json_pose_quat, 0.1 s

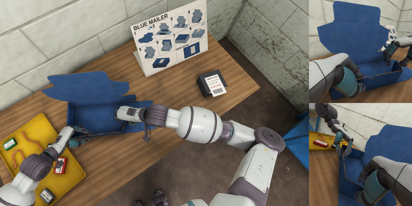R 557 -115 68, 11 21 -97, 72 65 23, 29, tips 21 33 153, 30 83 154, 6 82 154. L 564 81 57, -9 -57 -82, -94 31 -11, 0, tips 23 -47 153, 32 -64 155, 6 -64 154. Base. Camera 286 -161 978, 30 -13 -94, -41 -91 0
{"right": {"position": [0.557, -0.115, 0.068], "rotation": [0.007, 0.399, 0.909, 0.121], "gripper": 0.029, "thumb": [0.021, 0.033, 0.153], "index": [0.030, 0.083, 0.154], "middle": [0.006, 0.082, 0.154]}, "left": {"position": [0.564, 0.081, 0.057], "rotation": [0.211, 0.546, -0.781, 0.218], "gripper": 0.000, "thumb": [0.023, -0.047, 0.153], "index": [0.032, -0.064, 0.155], "middle": [0.006, -0.064, 0.154]}, "base": [0.000, 0.000, 0.000]}

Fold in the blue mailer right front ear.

{"right": {"position": [0.565, -0.106, 0.068], "rotation": [0.026, 0.339, 0.933, 0.120], "gripper": 0.027, "thumb": [0.021, 0.035, 0.153], "index": [0.030, 0.083, 0.155]}, "left": {"position": [0.563, 0.080, 0.051], "rotation": [0.213, 0.546, -0.781, 0.215], "thumb": [0.023, -0.075, 0.141], "index": [0.029, -0.045, 0.146], "middle": [0.007, -0.055, 0.150]}}
